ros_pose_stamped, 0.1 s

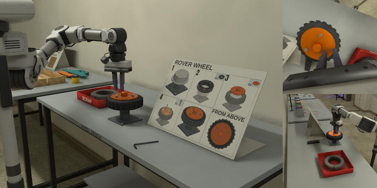R 585 -186 137, 1 0 -100, -43 90 -1, 19. Base. Camera -200 -1178 438, 66 71 -25, 73 -68 0
pose: {position: {x: 0.5853, y: -0.1862, z: 0.1374}, orientation: {x: -0.220, y: 0.975, z: -0.002, w: 0.004}}
gripper: {position: 0.0193}
base: {forward: 0.0000, left: 0.0000, turn_left: 0.000}

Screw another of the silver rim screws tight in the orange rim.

pose: {position: {x: 0.5747, y: -0.1860, z: 0.1374}, orientation: {x: -0.461, y: 0.887, z: -0.001, w: 0.004}}
base: {forward: -0.0002, left: 0.0001, turn_left: 0.000}
